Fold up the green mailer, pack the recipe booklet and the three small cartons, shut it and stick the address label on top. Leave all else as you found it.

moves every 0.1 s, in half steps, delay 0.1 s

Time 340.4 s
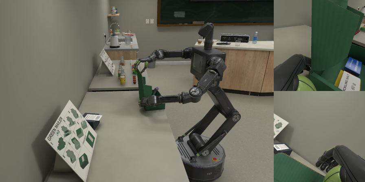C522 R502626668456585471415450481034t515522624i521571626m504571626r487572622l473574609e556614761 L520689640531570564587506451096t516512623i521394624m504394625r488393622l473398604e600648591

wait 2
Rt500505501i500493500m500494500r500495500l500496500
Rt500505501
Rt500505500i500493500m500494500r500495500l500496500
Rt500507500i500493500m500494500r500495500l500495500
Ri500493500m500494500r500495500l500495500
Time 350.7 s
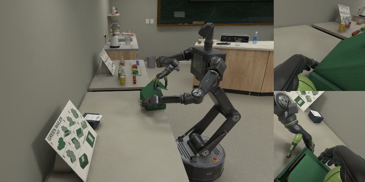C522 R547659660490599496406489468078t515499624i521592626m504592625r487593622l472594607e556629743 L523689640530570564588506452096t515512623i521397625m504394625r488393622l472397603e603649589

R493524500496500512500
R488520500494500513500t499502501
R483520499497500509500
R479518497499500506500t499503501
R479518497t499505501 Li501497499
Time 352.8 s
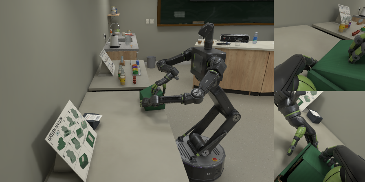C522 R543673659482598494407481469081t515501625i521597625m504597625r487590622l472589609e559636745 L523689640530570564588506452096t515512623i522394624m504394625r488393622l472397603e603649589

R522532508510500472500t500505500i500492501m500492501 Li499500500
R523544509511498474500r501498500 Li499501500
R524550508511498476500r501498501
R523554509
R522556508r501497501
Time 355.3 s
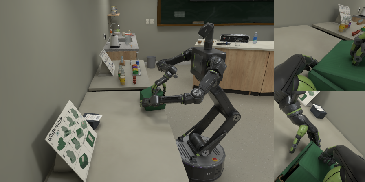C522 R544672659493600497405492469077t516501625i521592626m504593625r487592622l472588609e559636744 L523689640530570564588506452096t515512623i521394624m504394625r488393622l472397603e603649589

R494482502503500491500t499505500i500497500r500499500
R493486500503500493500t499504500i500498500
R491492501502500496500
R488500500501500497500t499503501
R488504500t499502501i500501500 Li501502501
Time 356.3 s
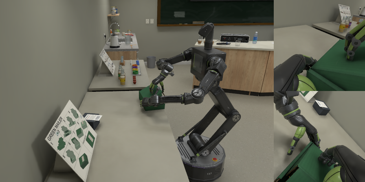C522 R540669658501600500405501468079t515496624i521591626m504590625r487591622l472588609e558633742 L523689640530571564588506452096t515512623i520393623m504394625r488393622l472397603e603649588

Rr500499500 Li502505502
L502498503500502500500i501508502
Li501509503
Rt500507501i500499500r500499500 Li501510503
Rt500505500i500501500 Li501512503
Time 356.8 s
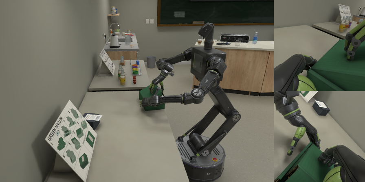C522 R539669658501600500405501468076t515499624i521589626m504590625r488590622l472588609e558634742 L523689641530571564588506452096t515512623i521394624m504394625r488393622l472397603e603649589

R499500503m500501500 L507498503i501512503
R497500502t500504500 L509498503i501513503
R491498501i500501500 Li501513503
R490498499t500505501 L508500505
R490498499i500502500m500502500r500503500l500504499 Li502511503
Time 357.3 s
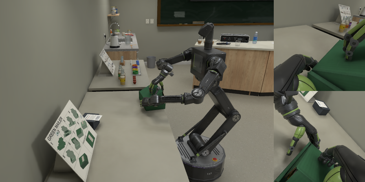C522 R539669658501600500405501468079t515497624i521590626m504590625r488589622l472588609e558633742 L523689640530571564588506453096t515512623i520398625m504394625r488393622l472397603e603649588

R490498499t500507501
R504498502500500500500t500509501r500503500l500504499 L501498502500500500500i502510502
Rt500511501l500502499
Rt500512501
Rt500512501 L505498504
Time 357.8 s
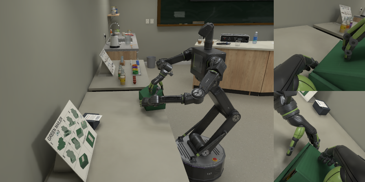C522 R538669658502600501405502468081t515496624i521592626m504592625r488593622l472593608e558633742 L523689640529571565588507453096t515512623i521402626m504394625r488393622l472397603e603649588

Rt500512501 Li501508502
Rt500512501
Rt500512501 Li501507501
Rt500513501
R497500502t501513501
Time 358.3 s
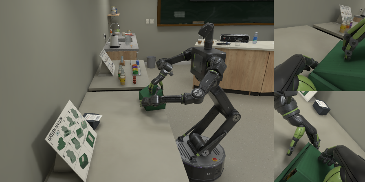C522 R538669658502600501405502468078t515499624i521592626m504592625r488593622l473591609e558633742 L523688640529571565588507454096t515512623i521402626m504394625r488393622l472397603e603649588

R488498500497500507500 L507502503500504500500i500508502
R481496500497502509500 L508502502i500509502
R486496500t501512501 L507502503497504499500i500509502
Li501508502
hold
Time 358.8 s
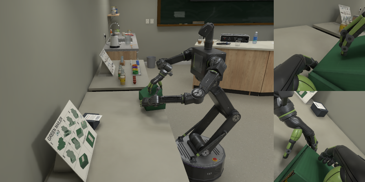C522 R536668658499600500405499468077t515500624i521592626m504592625r488593622l473591608e558633742 L523689640529571564588507453096t515512623i521400626m504394625r488393622l472397603e603649588

hold
R499504503499500503500t500513501
R502508503498498504500
R506514506497496507500 Li501508501
R510518508495496510500t501512501
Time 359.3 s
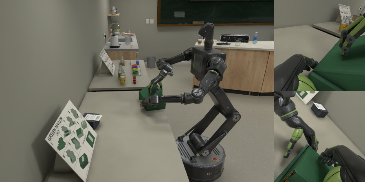C522 R537669658497600499406497467076t515501624i521592626m504592625r488593622l473591608e558633743 L523689640529571564588506452096t515512623i521400626m504394625r488393622l472397603e603649589

R513520509496496512500 Li500507501
R517518508494496513500 Li500508502
R517518508494496516500t499506500 L508500502500502500500
R517518508494498516500t499504500 Li500509502
R515516505494500513500t499503500i501498500 L505502504i500507501
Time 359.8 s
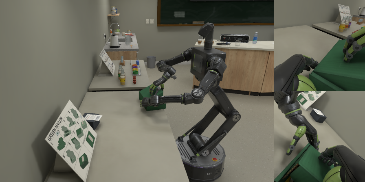C522 R540674659485599494408484464072t516507625i521594625m504593625r488593622l473592608e559638747 L523689640530571564588507452096t515512623i521402626m504394625r488393622l472397603e603649588

R509512503495500508500t499502500i501497500 Li500506501
Rt499501500m501498500
R504504502i500496500m501497500 Li500505501
Rt499502500
Rt499502500
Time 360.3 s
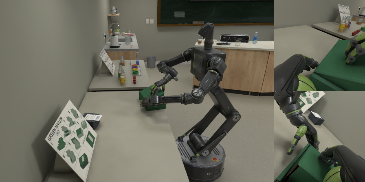C522 R541676659480598492409478465075t515503625i521593625m504594625r488593622l473592608e561640748 L523689640530571564587507452096t515512623i521404626m504394625r488393622l472397603e603649589

Rt499502500m500497501
Ri500496501 Li500504501
Rm500496501
Li500503500
Li500502500
R505504504502498496500t499504500
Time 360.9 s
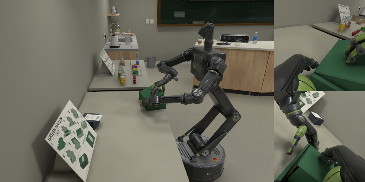C522 R541676659479597492409478465077t515501624i521592625m504593626r488593622l473592608e561640748 L523689640530571564587507452096t515512623i521404626m504394625r488393622l472397603e603649589

R507504507505496492500
R513506509506494484500m501495500e496490505 L504498502
R516508511509494477500t499505500e495488503
R518510510509496477500t499506500
R520512509510498479500m500492500 Li500499500
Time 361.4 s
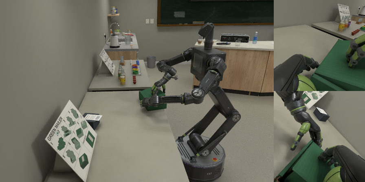C522 R543676661490599496408489461080t515499624i521592625m505596625r488593622l473592608e560639749 L524689640530571564587506451096t515512623i521405627m504394625r488393622l472397603e603649589

R519516507510498482500t499507501 Li500497500
R516514506506500487500t499503501i500501500m500494500 Li500493498
R510510505502500492500t500498501i500502500m500496500 Li500492498
R507506503t501496500i500503500m500498500 Li500493498
R504504502501500497500
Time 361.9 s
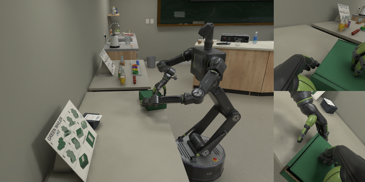C522 R547679662502600501408502460071t514504625i521591626m504589625r488593622l473592608e560639748 L524689640530571564587506451096t515512623i521397625m504394625r488393622l472397603e603649589

Rt501498499i500502499m500499500
Rm500499500
Rm499500500
Rm500501501
hold
R502500503t500508500i500492500m500493501r500494500l500494501 L503498501
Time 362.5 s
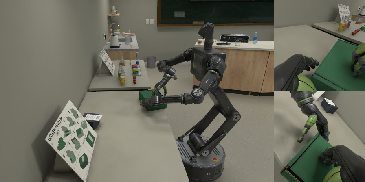C522 R547680662502600501408502460075t515502624i521593625m504590625r488593622l473593608e560639748 L523689640530571564587506451096t515512623i521394624m504394625r488393622l472397603e603649589

R502488503t500514500i500486500m500488500r500488500l500488501 L503496493500496500500
R502472506t500513500i500486500m500488500r500488500l500488501 L502492482500492500500
R496454517t500512500i500487500m500488500r500488500 L508482461500490500500
R494448535499500503500t500509500i500495500m500495500r500493500 L515472443500488500500
R487460561498502504500t500502500i500496500m500495500r500495500l500497500e496476557 L521464434498490501500
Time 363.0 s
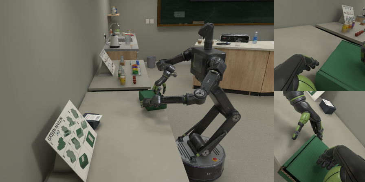C522 R546673665503600501408503460043t515517624i521575625m504575625r488578622l473579610e559637749 L524687634526571565590506457096t515512623i521394624m504394625r488393622l472397603e606649585

R480476584499504506500t500502500i500497500r500496500e505482582 L528462432494494502500
R479488597499504506500t500501500i500499500m500499500l500496500e517490596 L530466447489494502500
R480496601498504504500t501512498i500494499m500497499e527492604 L533470467483490504500
R479498604498504504500t500504500i500498500m500499500e535490606 L536476482477484505500
R478496602497504507500t501511498i500494499m500496499e544484605 L535476492473482506500
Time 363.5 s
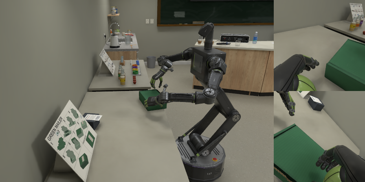C522 R541669689498600499407498464031t516525623i521570625m504572625r488573622l473575610e563633772 L531679619518578560594505465096t515512623i521394624m504394625r488393622l472397603e618643573

R477496601497504507500t499495501i500502501m500501501 L536478496471482507500
R475498602499504506500 L534478494472484508500
R478498602499504506500 L534480494474484507500
R480496601499504506500 L534480494473482506500
R478496598499504506500 L533480495471482507500
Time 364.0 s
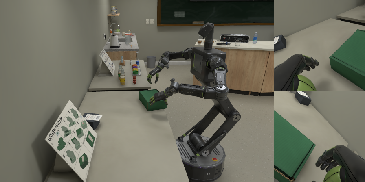C522 R535668717492600497406491467034t515522624i521571625m504572625r488573622l473574610e579627799 L540674616503592539598505480096t515512623i521394624m504394625r488393622l472397603e631633563

R478498588498504504500 L533482495471482507500
R483498566498502504500 L533482495472482508500
R491498541499502503500 L533482493474482507500
R499498520 L531482492474482505500
L529484493476484506500
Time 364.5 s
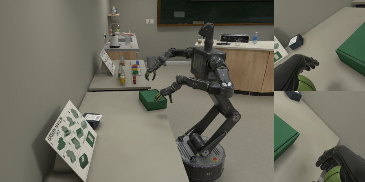C522 R531668735488599496405488470035t515522624i521571625m504572625r488573622l473574610e594621813 L549670613492599512600509496096t515512623i521394624m504394625r488393622l472397603e639627560

R500498500 L521486496482490505500
L515492497489494502500
L507494500494496502500
hold
hold
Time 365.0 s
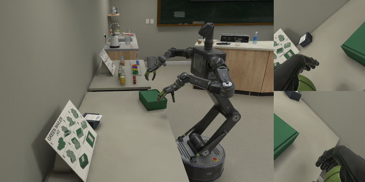C522 R531668735488599496405488470035t515522624i521571625m504572625r488573622l473574610e595620813 L552667611487599499599513503096t515512623i521394624m504394625r488393622l472397603e639626560

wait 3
R502498499
hold
R502498499
hold
hold
B502502498
B508507493
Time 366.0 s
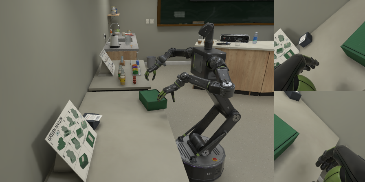C522 R531668735488599496405488470035t515522624i521571625m504572625r488573622l473574610e595621813 L552667612488599499599512503096t515512623i521394624m504394625r488393622l472397603e639626560

B516514485
R497500495500500500500 B524522477
B531529470
B537534464
B542538459
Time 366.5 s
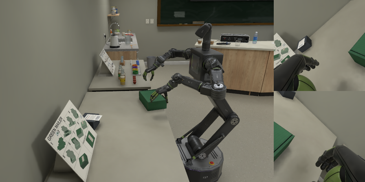C522 R525668732488599497403487478035t515522624i521571625m504572625r488573622l473574610e594621805 L536667607487599500599513495096t515512623i521394624m504394625r488393622l472397603e622626550

B546541456
B548542454
B549542454
B548541455
B544539458
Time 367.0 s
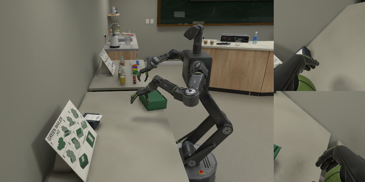C522 R510668727488599499401488495035t515522624i521571625m504572625r488573622l473574610e592620788 L500667602488599502597512478096t515512623i521394624m504394625r488393622l472397603e576626532

B540536462
B535531467
B528525473
B520519480
L505496504 B512512488
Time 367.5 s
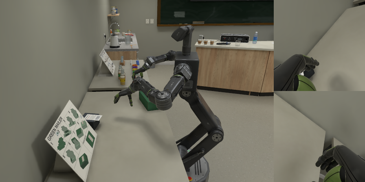C522 R498668725488599501401488507035t515522624i521571625m504572625r488573622l473574610e588620775 L472668603488599504593512466096t515512623i521394624m504394625r488393622l472397603e536626523

hold
hold
hold
hold
hold
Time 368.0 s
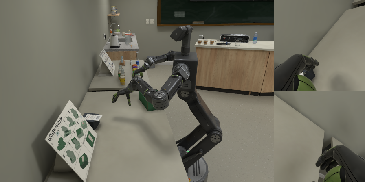C522 R498668726487599501401487509035t515522624i521571625m504572625r488573622l473574610e588620772 L470667603488599504593513464096t515512623i521394624m504394625r488393622l472397603e530626522

hold
hold
hold
Lt500499500i500502500m500502500r500501500l500501501
L498500494500500504500t500488501i500516501m500513500r500512500l500510505
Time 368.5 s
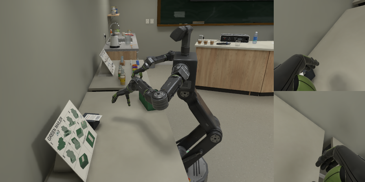C522 R498668725488599501401488509035t515522624i521571625m504572625r488573622l473574610e587620772 L470667603488599504593512464096t515512623i521394624m504394625r488393622l472397603e530626522

L494502487504500509500t500487501
L489504479507498519500t500485501i500513500m500512500r500512500l500509504
L486504471509498525500t499487500i500512500m500512500r500512500l500511502
R502498499 L486506467510500530500t500487500i500513500m500512500r500512500l500511501
L482506464512498533500t500487500i500513500m500512500r500512500l500513500
